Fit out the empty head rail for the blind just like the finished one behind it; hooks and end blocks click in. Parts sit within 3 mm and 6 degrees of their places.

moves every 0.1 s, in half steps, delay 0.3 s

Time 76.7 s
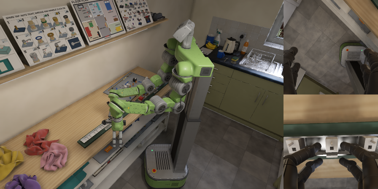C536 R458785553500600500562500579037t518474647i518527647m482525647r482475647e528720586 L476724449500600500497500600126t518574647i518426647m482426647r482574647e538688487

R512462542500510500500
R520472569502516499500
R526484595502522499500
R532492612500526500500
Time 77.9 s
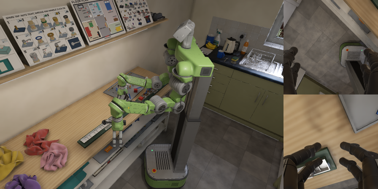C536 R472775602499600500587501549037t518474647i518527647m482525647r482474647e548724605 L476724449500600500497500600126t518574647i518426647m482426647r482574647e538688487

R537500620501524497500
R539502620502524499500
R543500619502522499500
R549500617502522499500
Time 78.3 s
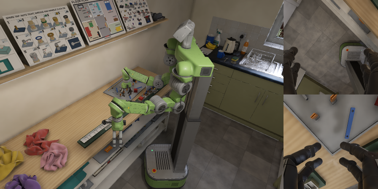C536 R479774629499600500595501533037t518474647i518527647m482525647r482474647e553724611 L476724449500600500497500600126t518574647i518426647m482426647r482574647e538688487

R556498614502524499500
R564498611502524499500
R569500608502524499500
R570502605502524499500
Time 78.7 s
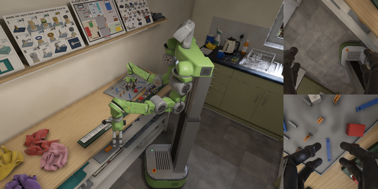C536 R487774651499600500598501518037t518474647i518527647m482525647r482474647e555724615 L476724449500600500497500600126t518574647i518426647m482426647r482574647e538688487

R569504608502524499500
R569504608502526499500
R569502608502526499500
R566502606502526499500
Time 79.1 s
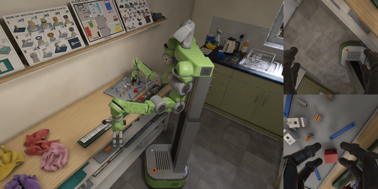C536 R503774676499600500600501498037t518474647i518527647m482525647r482474647e557723621 L476724449500600500497500600126t518574647i518426647m482426647r482574647e538688487

R564500607502528499500
R561498604502528499500
R558500596502526499500
R551504582502522499500
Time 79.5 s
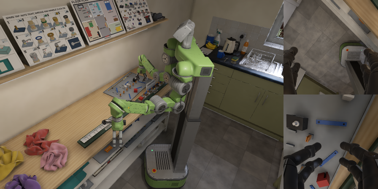C536 R517775699499600500598501479037t518474647i518527647m482525647r482474647e556722631 L476724450500600500497500600126t518574647i518426647m482426647r482574647e538688487

R540510562502516499500
R526514540502510499500
R513514519
R506508504
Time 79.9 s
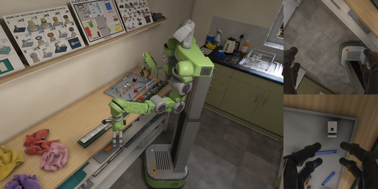C536 R528775716499600500593501463037t518474647i518527647m482525647r482474647e556719645 L476724450500600500497500600126t518574647i518426647m482426647r482574647e538688487

hold
hold
hold
R503508501502500499500
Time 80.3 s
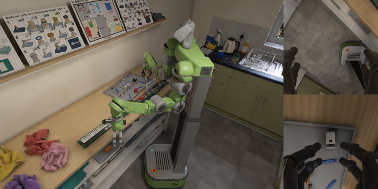C536 R531778722499600500591501459037t518474647i518527647m482525647r482474647e557719649 L476724450500600500497500600126t518574647i518426647m482426647r482574647e538688487

R503520501
R501530502
R500534500
R502530499
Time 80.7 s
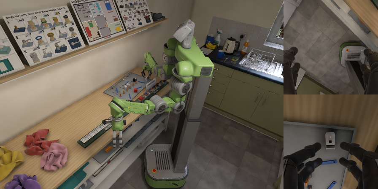C536 R532779722500600501591501459037t518474647i518527647m482525647r482474647e557719649 L476724450500600500497500600126t518574647i518426647m482426647r482574647e538688487

R502520499
hold
hold
R503498497
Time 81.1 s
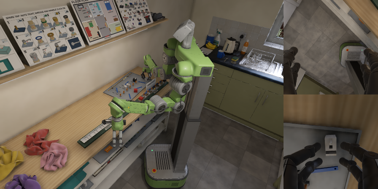C536 R531786722500600501591501459037t518474647i518527647m482525647r482474647e557722649 L476724450500600500497500600126t518574647i518426647m482426647r482574647e538688487

hold
Rt500503500i500497500m500497500r500503500
Rt500508500i500491500m500492500r500509500
Rt500512500i500488500m500488500r500513500
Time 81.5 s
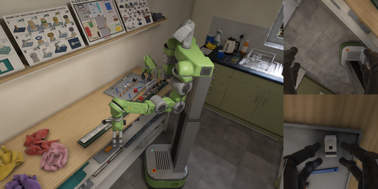C536 R531787722500600501591501459037t518474647i518527647m482525647r482474647e557722649 L476724450500600500497500600126t518574647i518426647m482426647r482574647e538688487

Rt500512500i500487500m500488500r500513500
Rt500504499i500494498m500494498r500506498
Rt500513494i500479490m500481491r500519491
R502500499t500523487i500465480m500470482r500530482
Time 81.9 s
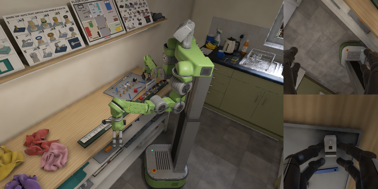C536 R532787722500600501591501459023t518481647i518520647m482519647r482480647e557722649 L476724450500600500497500600126t518574647i518426647m482426647r482574647e538688487

Rt500528485i500462477m500469480r500531480
Rt500528484i500462476r500527482
Rt500529484i500459475m500472482r500528481
hold
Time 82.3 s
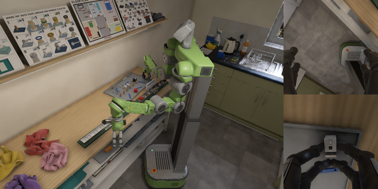C536 R532787722500600501591501459016t518484646i518516646m482505642r482495642e557722649 L476724450500600500497500600126t518574647i518426647m482426647r482574647e538688487

hold
R502492499
R501484497
R501472496500498500500
R498462488500496500500
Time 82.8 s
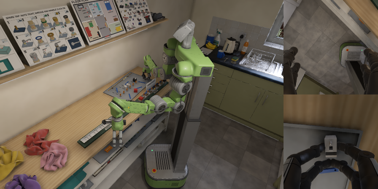C536 R532787722500600501591501459015t518485646i518516646m482505642r482495642e557722649 L476724450500600500497500600126t518574647i518426647m482426647r482574647e538688487

R486458471500490500500
R472464448500484500500
R458474426500478500500
R445484407500472500500
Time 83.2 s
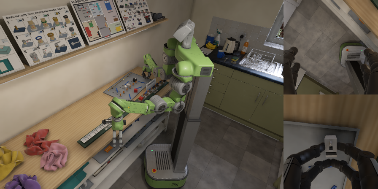C536 R531782721500600502592501460015t518485646i518516646m482505642r482495642e557721648 L476724450500600500497500600126t518574647i518426647m482426647r482574647e538688487

R436488399498468501500
R436488399497468499500
R433486396497470499500
R431488397498470501500
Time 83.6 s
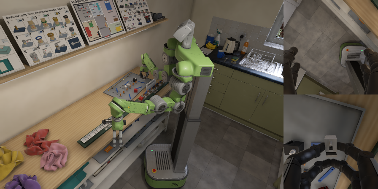C536 R522776707499600503597501475015t518485646i518516646m482505642r482495642e556722637 L476724450500600500497500600126t518574647i518426647m482426647r482574647e538688487

R430490395498470501500
R432492394498472501500
R435494396498474501500
R436496395498474501500
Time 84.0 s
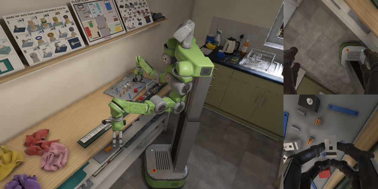C536 R507773685499600502600501498015t518485646i518516646m482505642r482495642e556723625 L476724450500600500497500600126t518574647i518426647m482426647r482574647e538688487

R440496394498474501500
R443496390496476501500
R447494389496476501500
R451494388498476501500
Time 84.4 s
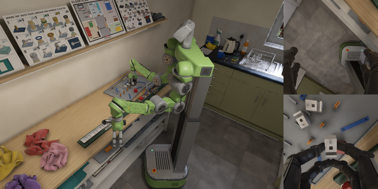C536 R494772666499600502599500516015t518485646i518516646m482505642r482495642e555723618 L476724450500600500497500600126t518574647i518426647m482426647r482574647e538688487

R462496382498476501500
R473496378498476501500
R482496375498476501500
R488496373498474501500
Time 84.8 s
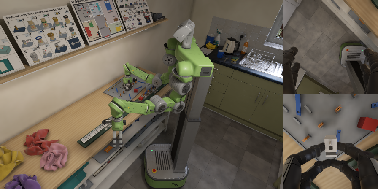C536 R480771639499600502593500536015t518485646i518516646m482505642r482495642e552723614 L476724449500600500497500600126t518574647i518426647m482426647r482574647e538688487

R495496375498474501500
R500496377498472501500
R500494377496470501500
R499490380496470501500e481490470
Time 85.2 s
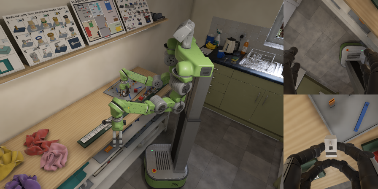C536 R475770616499600502587500550015t518485646i518516646m482505642r482495642e550723608 L476724449500600500497500600126t518574647i518426647m482426647r482574647e538688487

R501490392498474501500e479488471
R503492410498476501500e480490473
R504494437497482499500
R502496461498488501500
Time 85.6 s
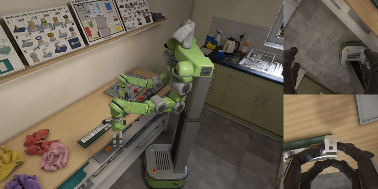C536 R474769586499600501572500569015t518485646i518516646m482505642r482495642e548722602 L476724449500600500497500600126t518574647i518426647m482426647r482574647e538688487

R500500483
R501498497
hold
hold
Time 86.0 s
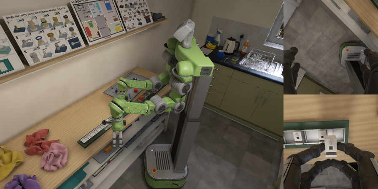C536 R474767571499600501563500578015t518485646i518516646m482505642r482495642e545720597 L476724449500600500497500600126t518574647i518426647m482426647r482574647e538688487

hold
hold
hold
R501500504
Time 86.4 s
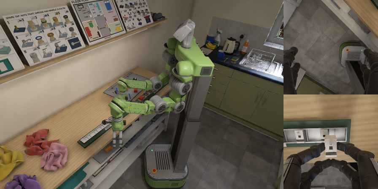C536 R473768570498600500562501579015t518485646i518516646m482505642r482495642e545720597 L476724449500600500497500600126t518574647i518426647m482426647r482574647e538688487

hold
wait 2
B502502500
B509509500
B518519500
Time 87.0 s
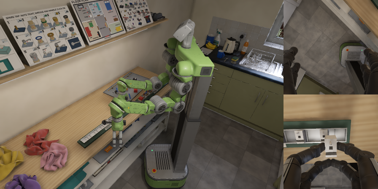C536 R473768570498600500562501579015t518485646i518516646m482505642r482495642e545720597 L476724449500600500497500600126t518574647i518426647m482426647r482574647e538688487

B526529500
B533537500
B539542500
B542545499
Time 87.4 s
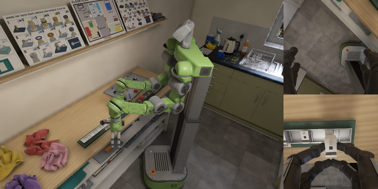C536 R469767566498600500562502579015t518485646i518516646m482505642r482495642e541720593 L472722446499600499497501600126t518574647i518426647m482426647r482574647e534688483

B542545499
B540543500
B536539500
B530532500
